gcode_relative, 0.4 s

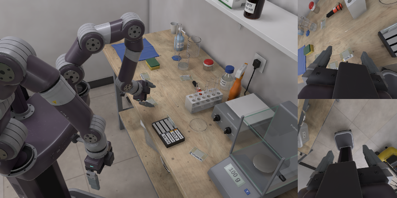R 330 -118 217, 0 0 -100, 0 -100 0, 94. L 328 443 96, 41 57 -71, 17 -82 -55, 94. Base. Camera 636 -547 1004, -23 71 -67, 95 31 0

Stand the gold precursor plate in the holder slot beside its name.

T1 G91 G1 X-0.3 Y0.3 Z0.1
T2 G91 G1 X-18.1 Y24.1 Z-13.3 A-19.5 B-5.5 C21.0 S93.7
